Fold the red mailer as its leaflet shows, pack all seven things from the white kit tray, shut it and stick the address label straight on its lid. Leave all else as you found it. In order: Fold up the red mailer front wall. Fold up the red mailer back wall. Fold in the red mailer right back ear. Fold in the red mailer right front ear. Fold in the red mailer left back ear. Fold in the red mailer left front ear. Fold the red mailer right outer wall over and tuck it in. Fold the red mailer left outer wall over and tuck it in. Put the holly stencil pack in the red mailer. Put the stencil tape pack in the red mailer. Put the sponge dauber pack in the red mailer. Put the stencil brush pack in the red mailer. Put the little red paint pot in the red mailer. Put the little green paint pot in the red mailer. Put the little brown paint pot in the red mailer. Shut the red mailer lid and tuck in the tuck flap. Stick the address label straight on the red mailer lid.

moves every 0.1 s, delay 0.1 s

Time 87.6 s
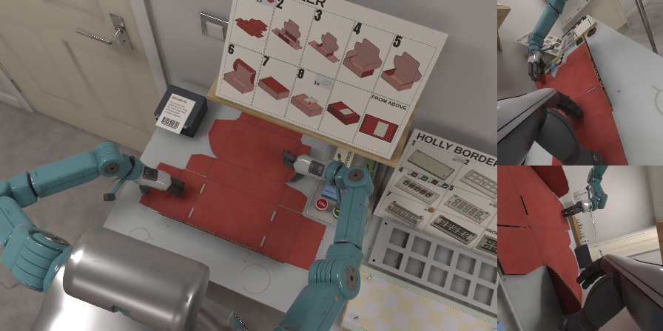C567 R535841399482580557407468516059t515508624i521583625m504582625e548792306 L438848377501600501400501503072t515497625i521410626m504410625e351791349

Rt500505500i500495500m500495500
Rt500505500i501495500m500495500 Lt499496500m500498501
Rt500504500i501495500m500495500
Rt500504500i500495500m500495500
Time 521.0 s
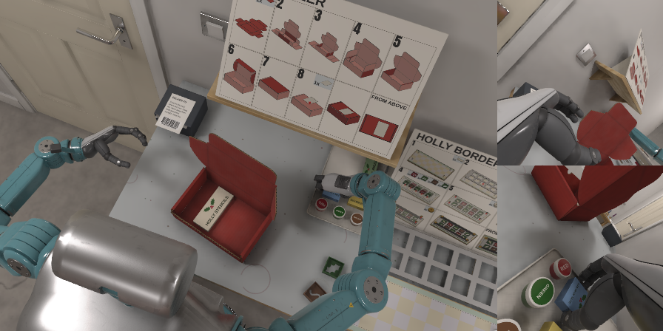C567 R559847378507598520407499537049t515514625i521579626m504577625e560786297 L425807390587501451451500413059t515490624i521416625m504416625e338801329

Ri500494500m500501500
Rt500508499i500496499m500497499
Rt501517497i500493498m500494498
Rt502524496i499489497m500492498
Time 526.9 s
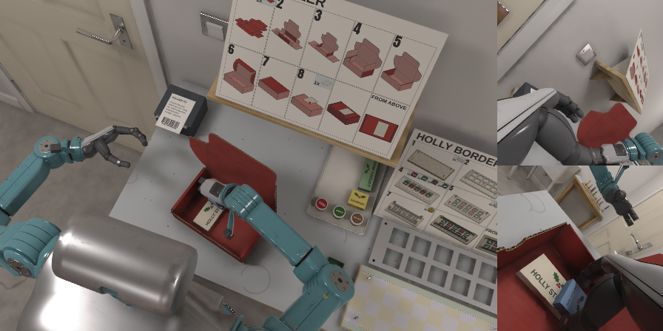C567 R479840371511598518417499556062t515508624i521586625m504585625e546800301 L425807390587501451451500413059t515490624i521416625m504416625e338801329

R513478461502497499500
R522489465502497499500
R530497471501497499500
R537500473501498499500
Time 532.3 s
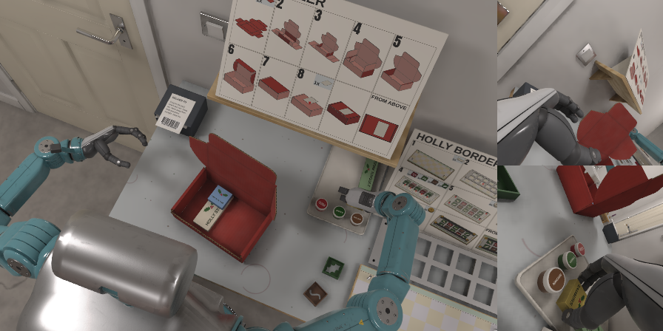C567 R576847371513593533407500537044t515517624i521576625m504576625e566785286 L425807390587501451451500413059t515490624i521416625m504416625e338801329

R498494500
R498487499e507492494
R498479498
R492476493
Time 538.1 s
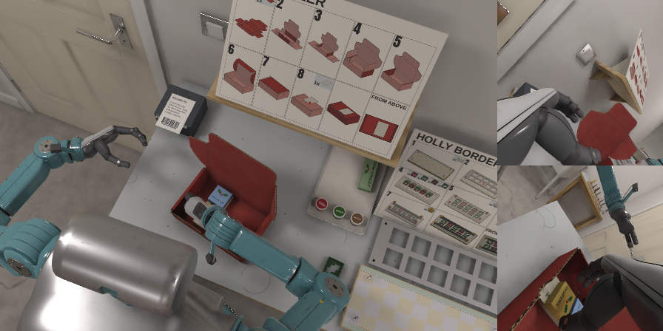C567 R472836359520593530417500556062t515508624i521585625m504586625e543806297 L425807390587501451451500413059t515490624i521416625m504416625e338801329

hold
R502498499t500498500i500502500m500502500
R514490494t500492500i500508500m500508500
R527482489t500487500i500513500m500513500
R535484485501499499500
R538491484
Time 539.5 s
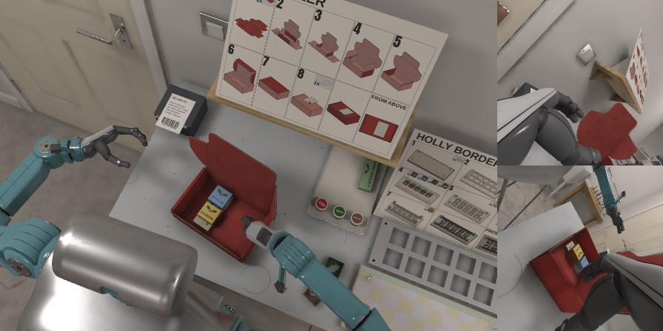C567 R513829340519593531415500552089t515494624i521598625m504599625e572783261 L425807390587501451451500413059t515490624i521416625m504416625e338801329

R533501486500498500500
R529500488
R526500495500500499500
R526501504500501499500
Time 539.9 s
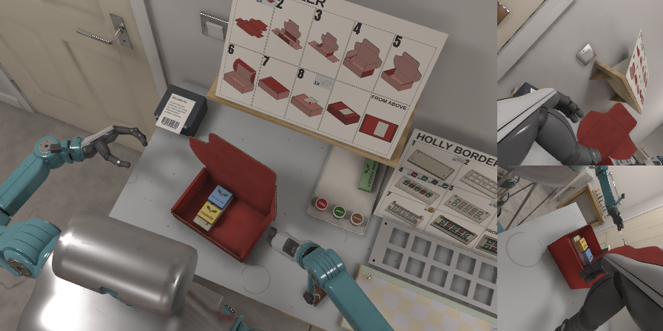C567 R528829334518593532413499550089t515494624i521598625m504599625e575771248 L425807390587501451451500413059t515490624i521416625m504416625e338801329

R527502514
R529503523500502499500
R531504531501502499500
R533504536e501510524
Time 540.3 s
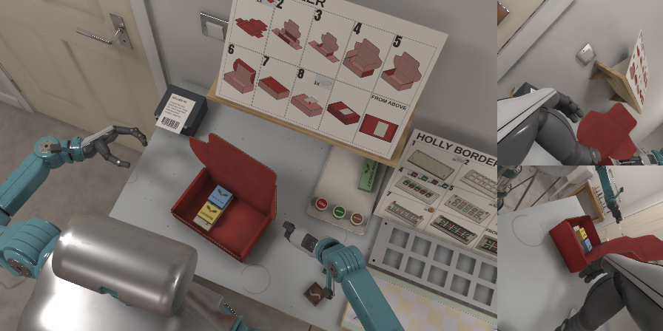C567 R539830339519593532414500551089t515494624i521598625m504599625e576770248 L425807390587501451451500413059t515490624i521416625m504416625e338801329

R534505539501501499500
R534506541501502499500
R533506541
R532506540501502499500
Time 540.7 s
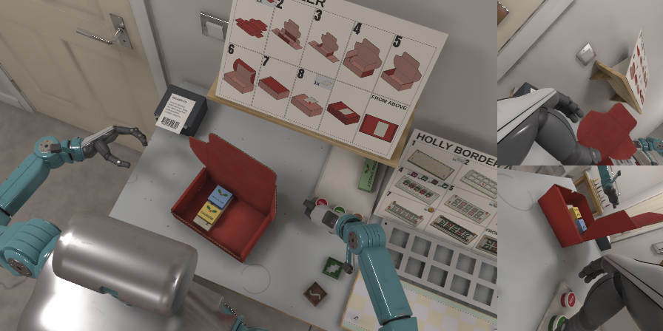C567 R553832356520592532415500553089t515494624i521598625m504599625e575776260 L425807390587501451451500413059t515490624i521416625m504416625e338801329

R531506537
R530506535
R529507534
R527510533
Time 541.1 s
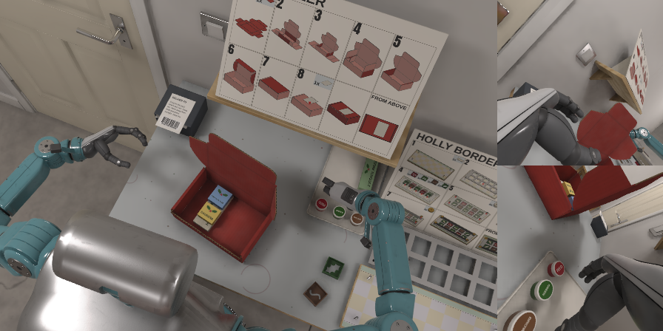C567 R566835372521592533416500554089t515494624i521598625m504599625e572781276 L425807390587501451451500413059t515490624i521416625m504416625e338801329

R524517529
R520522524
R511516514
R504506504
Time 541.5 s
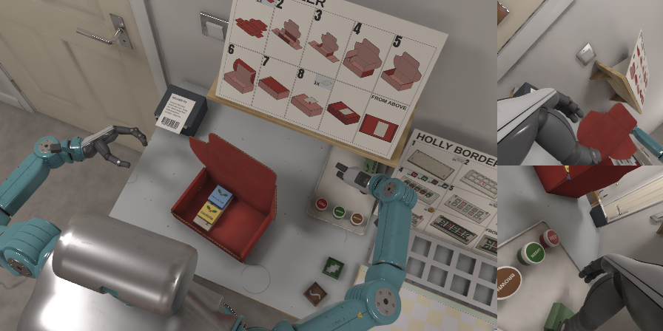C567 R576841384520592533416499554089t515494624i521598625m504599625e564783293 L425807390587501451451500413059t515490624i521416625m504416625e338801329

hold
R501501499
hold
hold
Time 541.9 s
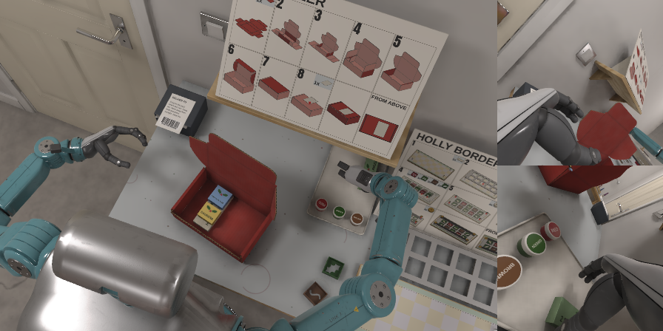C567 R577843385521592533416500554089t515494624i521598625m504599625e563784295 L425807390587501451451500413059t515490624i521416625m504416625e338801329

R501504502
R502509504
R502510505
R501507503
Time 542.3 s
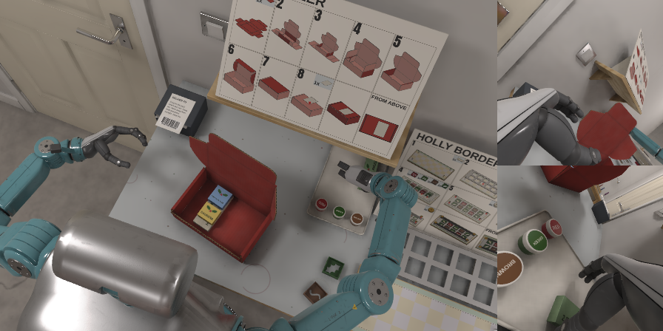C567 R578845386521592533416500554089t515494624i521598625m504599625e562784297 L425807390587501451451500413059t515490624i521416625m504416625e338801329

R501504502
hold
R500501501
hold
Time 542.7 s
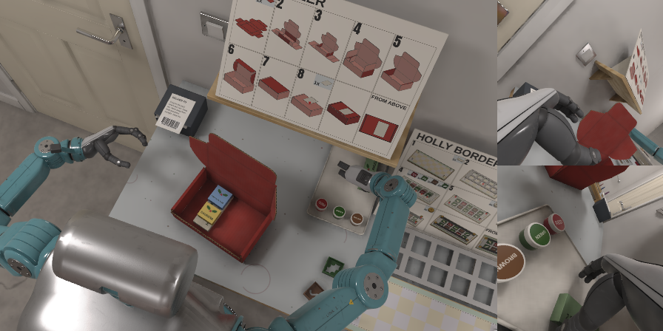C567 R578847387521592533416500554089t515494624i521598625m504599625e560784299 L425807390587501451451500413059t515490624i521416625m504416625e338801329

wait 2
Rt500505500i500494500m500495500
hold
Rt500505500i500495500m500495500
Rt500505500i500494500m500495500
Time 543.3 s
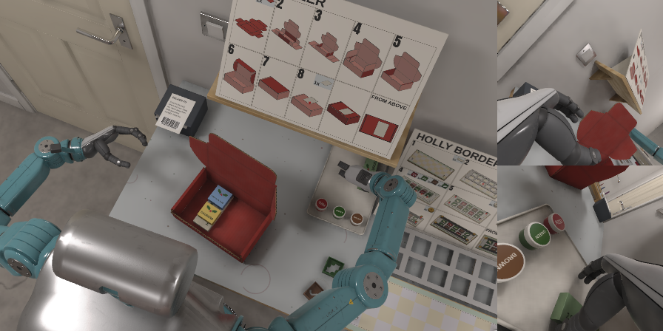C567 R578847387522592533416500554081t515498624i521594625m504595625e560785300 L425807390587501451451500413059t515490624i521416625m504416625e338801329

Rt500505500i500494500m500495500
Rt500505500i500494500m500495500
Rt500505500i500494500m500495500
Rt500505500i500494500m500495500
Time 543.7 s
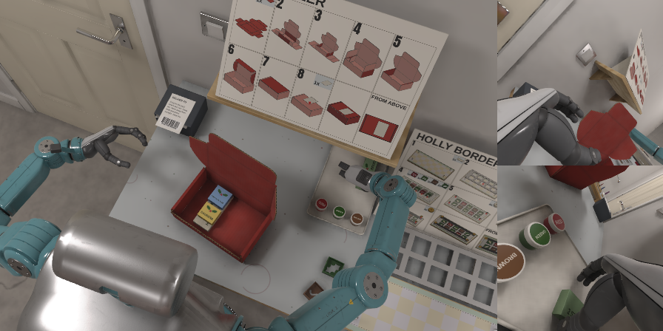C567 R578847387522592533416500554069t515504624i521587625m504589625e560785300 L425807390587501451451500413059t515490624i521416625m504416625e338801329

Rt500505500i500495500m500495500
Rt500504500i500495500m500495500
Rt500504500i500495500m500495500
Rt500504500i500495500m500495500
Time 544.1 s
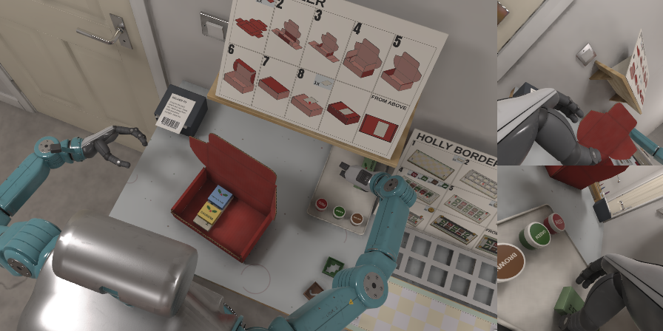C567 R578847387522592533416500554058t515509624i521580625m504583625e560785300 L425807390587501451451500413059t515490624i521416625m504416625e338801329

Rt500504500i500495500m500495500
Rt500504500i500495500m500495500
Rt500504500i500495500m500495500
Rt500504500i500495500m500495500
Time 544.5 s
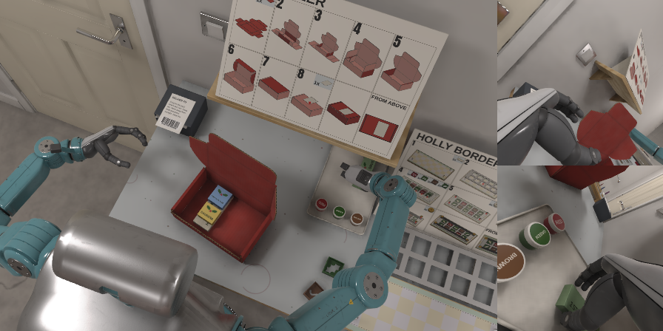C567 R578847387522592533416500554047t515513624i521574625m504577625e560785300 L425807390587501451451500413059t515490624i521416625m504416625e338801329

Rt500505500i500495500m500495500
Rt500505500i500495500m500495500
Rt500505500i500495500m500495500
Rt500501500i500495500m500495500
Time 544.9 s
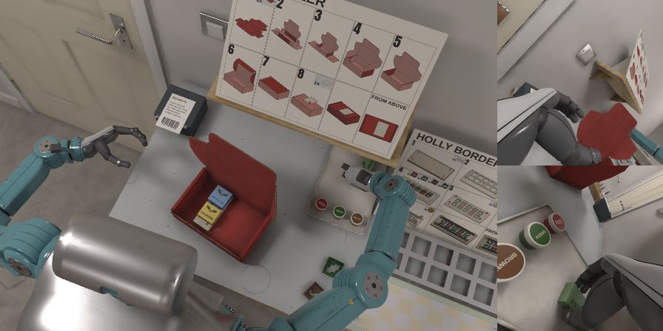C567 R578847387522592533416500554036t515518624i521568625m504571625e560785300 L425807390587501451451500413059t515490624i521416625m504416625e338801329

Ri500501500m500495500
Rt500506499i500497499m500499499
Rt501517497i500492498m500498499
Rt502525494i499486496m500495498
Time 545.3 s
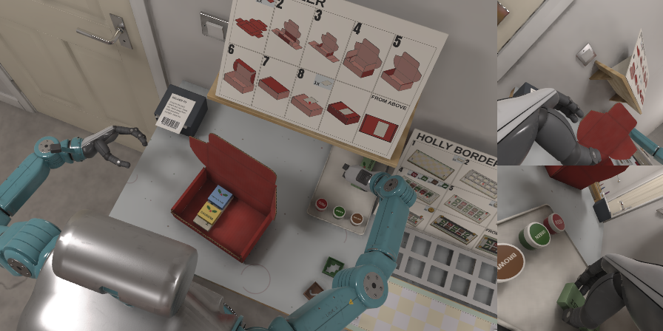C567 R578847387521592533416500554034t515518625i521567625m504567626e560785300 L425807390587501451451500413059t515490624i521416625m504416625e338801329

Rt502525494i499485495m500493497
Rt502527492i499482493m500491496
R499497500t503530490i499479492m501489496
R499493499t503531490
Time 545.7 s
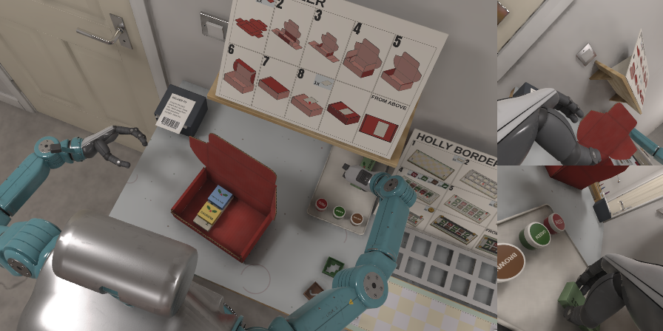C567 R578847387522592533416500554030t515522624i521566625m504568625e560785300 L425807390587501451451500413059t515490624i521416625m504416625e338801329

R498489496
R495485494e512494485
R490483491
R484482488
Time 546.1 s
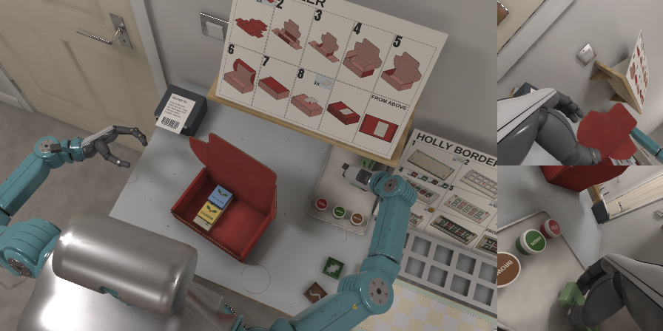C567 R577843386522592533416500554030t515522624i520566625m504567625e563783295 L425807390587501451451500413059t515490624i521416625m504416625e338801329

R477484482
R473485478
R470489475
R471493477
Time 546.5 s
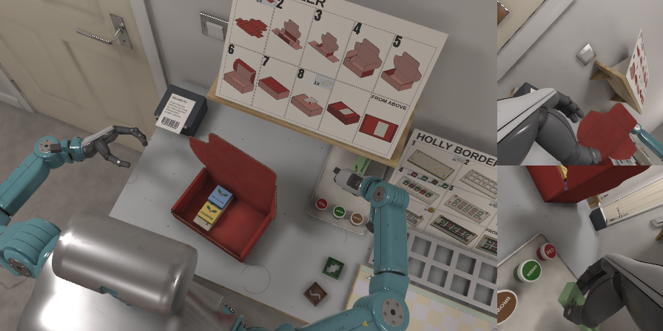C567 R568836379522592533416501555029t515522624i520566625m504567625e570781283 L425807390587501451451500413059t515490624i521416625m504416625e338801329

R481496485
hold
R499500500
R500500501
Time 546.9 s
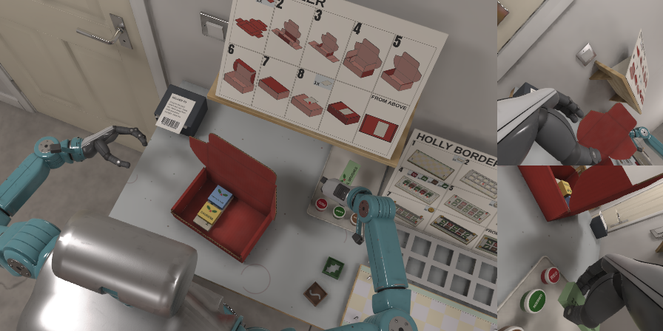C567 R560834372522592533416501554029t515522624i520566625m504567625e572780275 L425807390587501451451500413059t515490624i521416625m504416625e338801329

hold
R496498492500498500500
R489496476500496500500e507491478
R484494464500495500500
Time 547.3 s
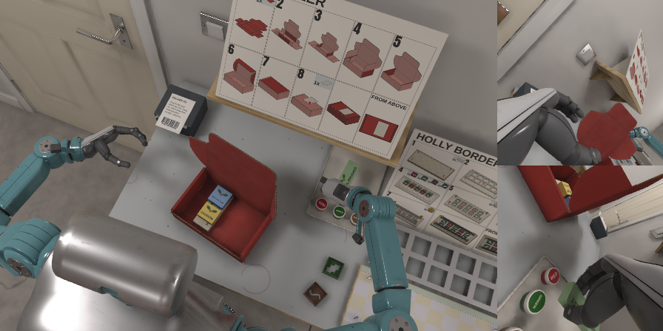C567 R560833371521592533415500553029t515522624i520566625m504567625e572780274 L425807390587501451451500413059t515490624i521416625m504416625e338801329

R483493461500495500500
R483494462500495501500
R483495463500494501500
R482495463500493500500
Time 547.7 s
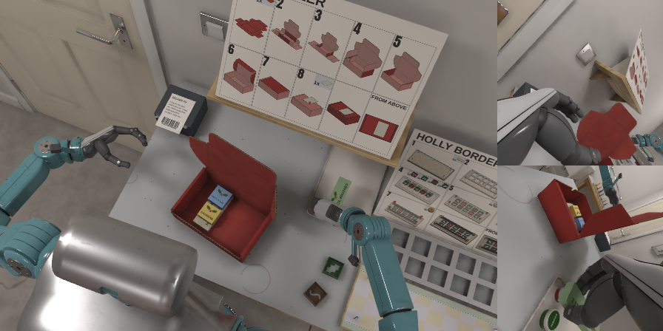C567 R553831356519592535412500547029t515522624i520566625m504567625e575775260 L425807390587501451451500413059t515490624i521416625m504416625e338801329

R482494463500491500500t502531490i501479493
R480494463499488501500
R478495464499484501500
R476496465500482500500
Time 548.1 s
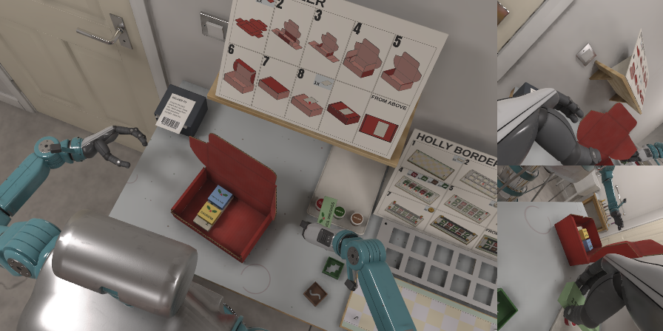C567 R545828340514592537407500536029t515522624i522565625m505568625e576769248 L425807390587501451451500413059t515490624i521416625m504416625e338801329

R475497467500482500500
R474498471500483500500
R474499477499484500500
R471500483499486500500
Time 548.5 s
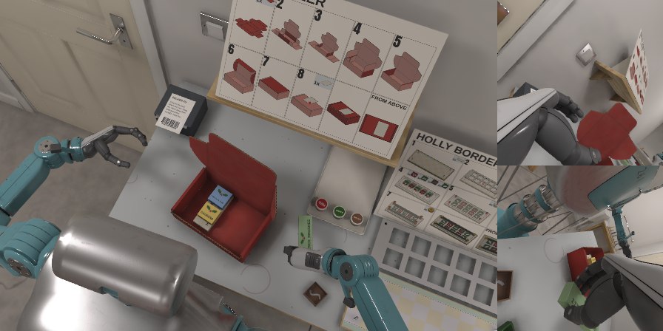C567 R534827326505592540401501511029t514522624i523565625m505568625e575764242 L425807390587501451451500413059t515490624i521416625m504416625e338801329

R465501490500490501500
R459501496500493501500
R456501503499494500500e501521526
R457500511
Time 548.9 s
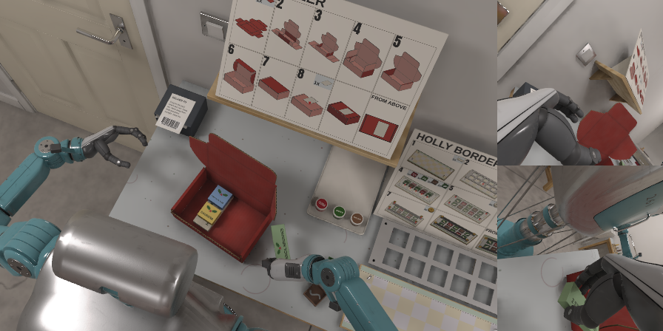C567 R519827321498592540400500495029t514522624i523565625m505568625e575768245 L425807390587501451451500413059t515490624i521416625m504416625e338801329

R461500518500503500500
R464500522500508501500t504531489m499490496
R466500526500510501500
R467499528500512500500
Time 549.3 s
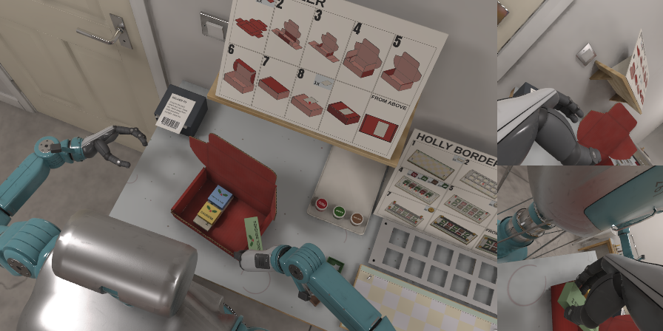C567 R502827328499592539400500497029t514522624i523565625m505568625e574779259 L425807390587501451451500413059t515490624i521416625m504416625e338801329

R468499528501514500500
R468500527501515500500
R468501526501517500500
R468501525501518500500
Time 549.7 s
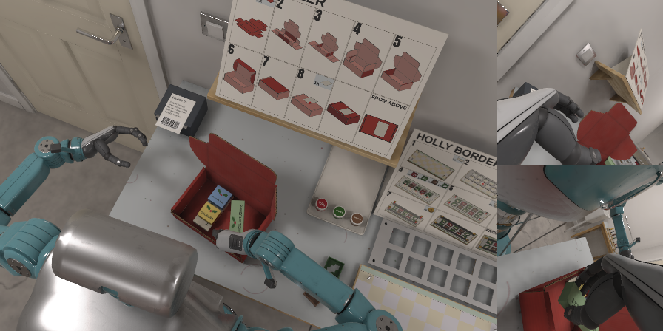C567 R489827339507592539401500516029t515522624i523565625m504568625e566792277 L425807390587501451451500413059t515490624i521416625m504416625e338801329

R469501524501518500500t505531490
R471502523501518500500
R473503521501518500500
R478510519501517499500
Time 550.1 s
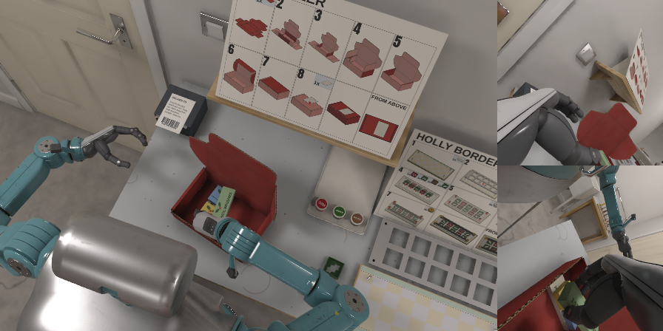C567 R476828350517592536409500541029t515522624i523565625m504567625e551803291 L425807390587501451451500413059t515490624i521416625m504416625e338801329

R483520517501515499500
R489521512500511500500
R495512506500505500500
hold
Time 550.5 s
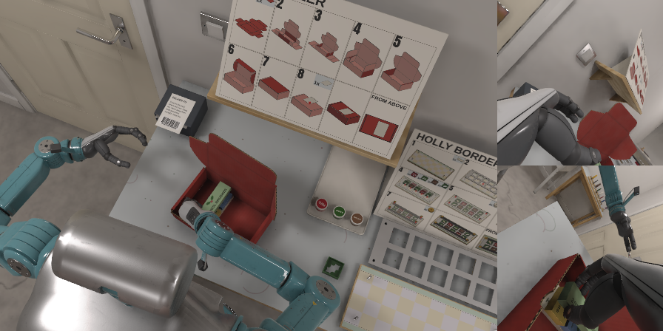C567 R469834357525591532420501560029t516522624i523565625m504567625e538810296 L425807390587501451451500413059t515490624i521416625m504416625e338801329

hold
hold
hold
R501504500
R502508501
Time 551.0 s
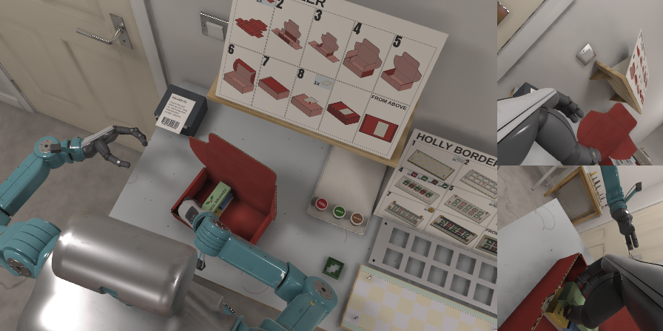C567 R469835357525591532420501561029t516522624i523565625m504567625e537811296 L425807390587501451451500413059t515490624i521416625m504416625e338801329

R501509502
R500507502
R500505501
R500503500
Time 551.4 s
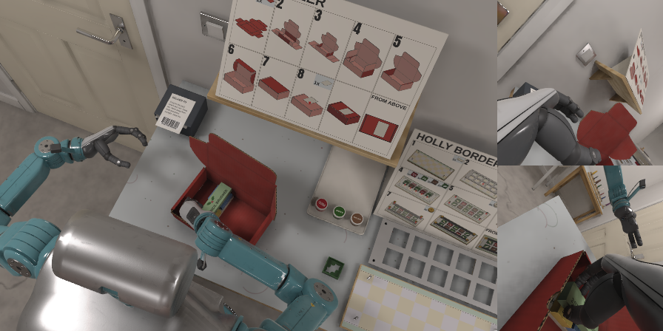C567 R469838358525591532420501561029t516522624i523565625m504567625e537811294 L425807390587501451451500413059t515490624i521416625m504416625e338801329

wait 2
Rt502516497i498489497m501495499
Rt501500500i500499500m500499500
Rt500499500i500501500m500501500
Rt500499500i501502500m500502500
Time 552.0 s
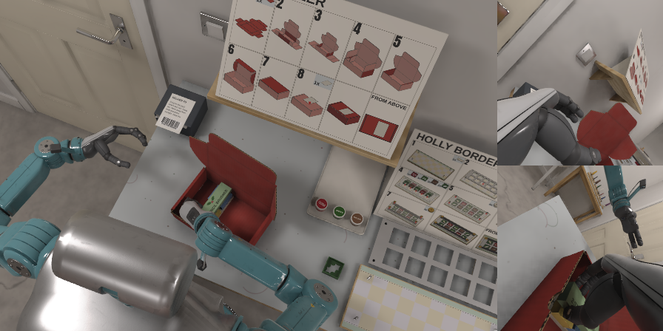C567 R469839358525591532420500561031t516520624i522566625m504567625e537811294 L425807390587501451451500413059t515490624i521416625m504416625e338801329

R501502500t500499500i500502500m500503500
Rt500498500i500502500m500503500
Rt500494500i500510500m500507500
Rt500496500i499510500
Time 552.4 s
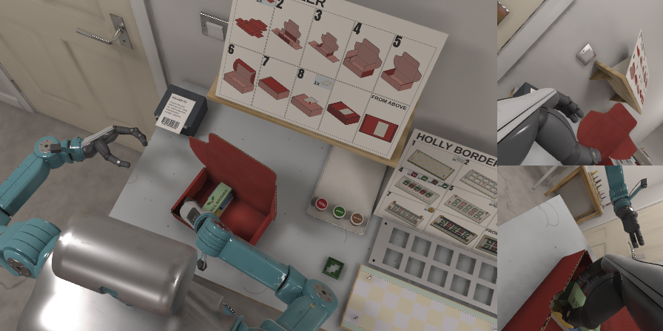C567 R469839358525591532420501561036t515518624i523569626m504570625e537811294 L425807390587501451451500413059t515490624i521416625m504416625e338801329

Rt500499500i499506500
Rt500502500
R500492500
R502477500500501500500
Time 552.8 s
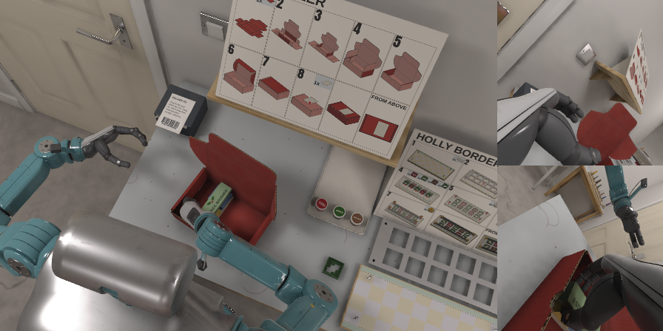C567 R469839358525591532420501561046t515516624i522577626m504576625e537811294 L425807390587501451451500413059t515490624i521416625m504416625e338801329

R512472497500502500500
R528479491499504501500
R541489486499505501500
R544496484500505501500
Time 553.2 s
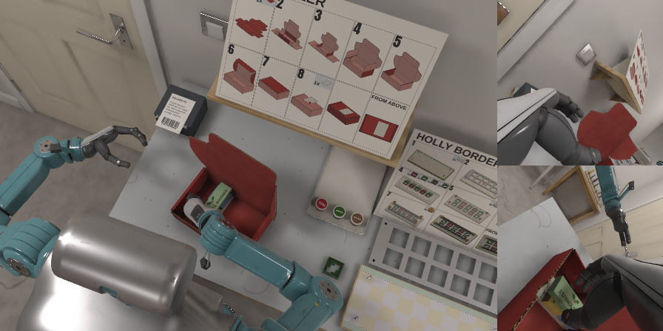C567 R475830356526592531422500563045t516517624i522577626m504577625e541809294 L425807390587501451451500413059t515490624i521416625m504416625e338801329

R545499483500504500500
R546500481499504500500
R547500480499504500500
R547501479499504501500
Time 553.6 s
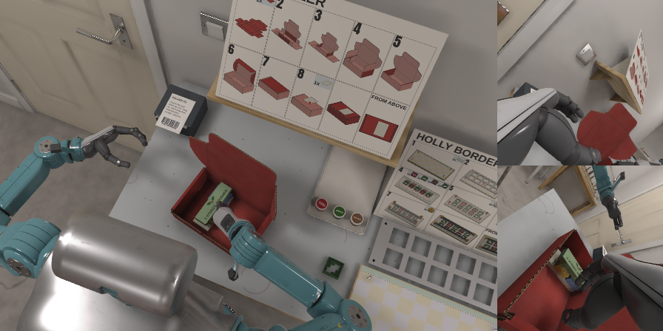C567 R494829349526592529426500568045t516517624i522577626m504577625e556803279 L425807390587501451451500413059t515490624i521416625m504416625e338801329

R546501480499504501500e530468455
R544500481499504500500
R541500484499504500500
R536501487500504500500
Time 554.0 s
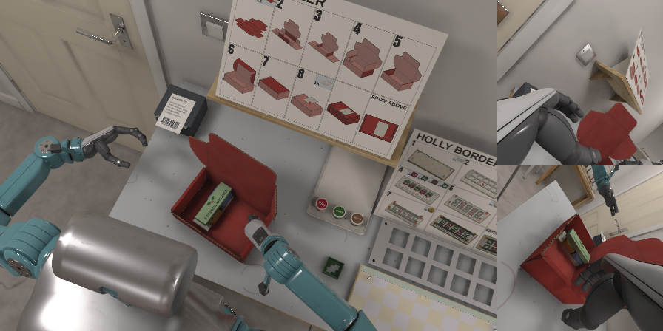C567 R513829340527593526430500572045t516517624i522577626m504577625e568791261 L425807390587501451451500413059t515490624i521416625m504416625e338801329

R531501492500505501500
R526501498499506501500
R524503509498507501500
R526505523499508501500
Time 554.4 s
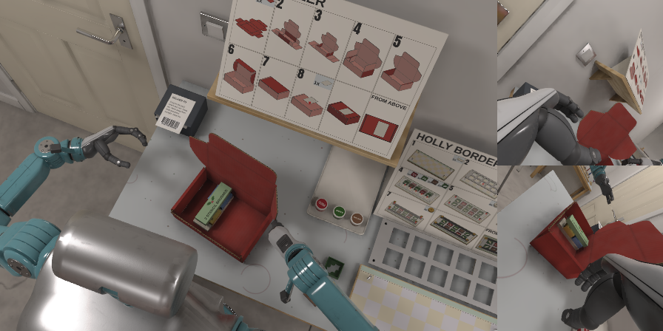C567 R527829337528593524436499577045t516517624i522577626m504577625e573780250 L425807390587501451451500413059t515490624i521416625m504416625e338801329

R528507534499509501500
R530509540499509501500
R528511541499508501500
R525513539499506501500
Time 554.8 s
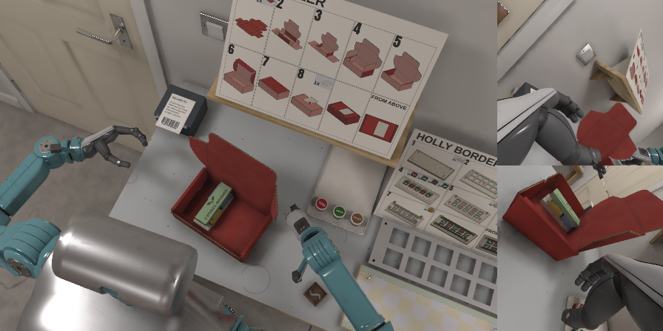C567 R538832349529594518446500584045t516517624i522577626m504577625e572784257 L425807390587501451451500413059t515490624i521416625m504416625e338801329

R521517536500504501500
R518523533
R513520524
R506511511
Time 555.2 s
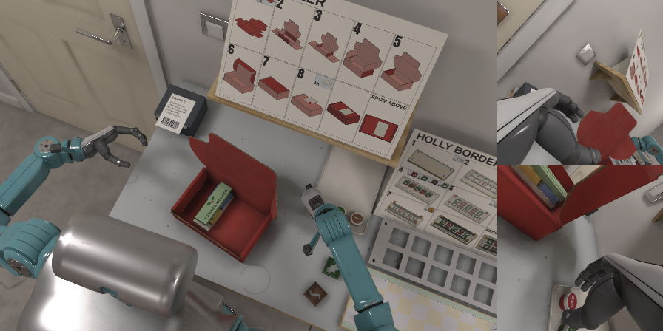C567 R548839364528595516451500587045t516517624i522577626m504577625e569790268 L425807390587501451451500413059t515490624i521416625m504416625e338801329

hold
hold
hold
R502506502
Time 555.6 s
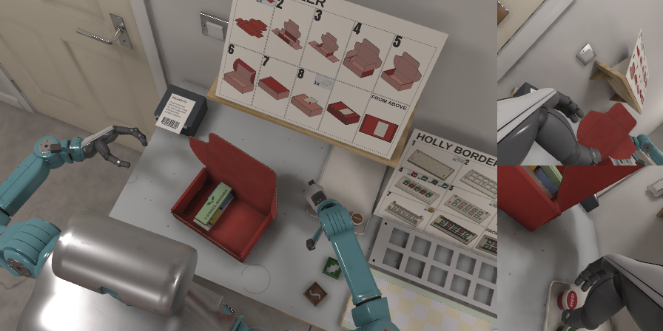C567 R549842367528595516451500587045t516517624i522577626m504577625e568791270 L425807390587501451451500413059t515490624i521416625m504416625e338801329

R503511503
R503511502
R502507501
R501504500
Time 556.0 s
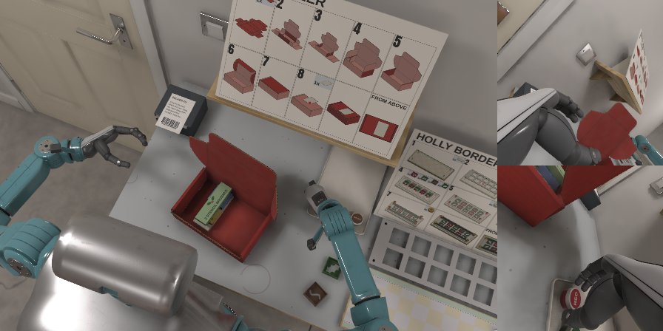C567 R550845368528595516451500587045t516517624i522577626m504577625e567792271 L425807390587501451451500413059t515490624i521416625m504416625e338801329

hold
hold
Rt500505500i500494500m500495500
hold
Rt500505500i500494500m500495500
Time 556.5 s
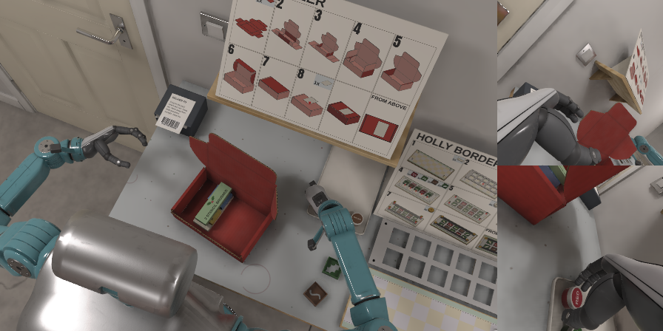C567 R551846368528595516451499587043t516517624i521576626m504576625e567792271 L425807390587501451451500413059t515490624i521416625m504416625e338801329

Rt500504500i500494500m500495500
Rt499504500i500494500m500495500
Rt499504500i500494500m500495500
Rt500499500i500499500m500495500
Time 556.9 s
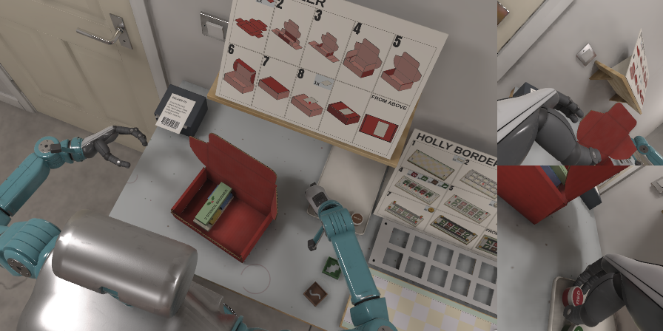C567 R551847368528595516451500587031t515523625i521568626m504569625e567792271 L425807390587501451451500413059t515490624i521416625m504416625e338801329

Rm500495500
Rt501504499i499495499m501500500
Rt501512498i499492498m500500499
Rt501515497i499490498m500499499
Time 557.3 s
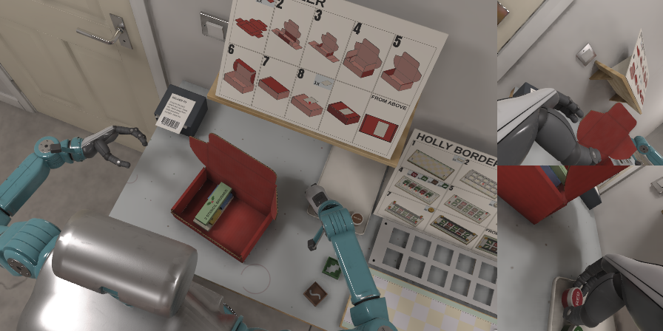C567 R551846368528595516451500587030t515521625i521567626m504565626e567792271 L425807390587501451451500413059t515490624i521416625m504416625e338801329

Rt500514497i500491498m500497499
hold
Ri500490497
R500496500
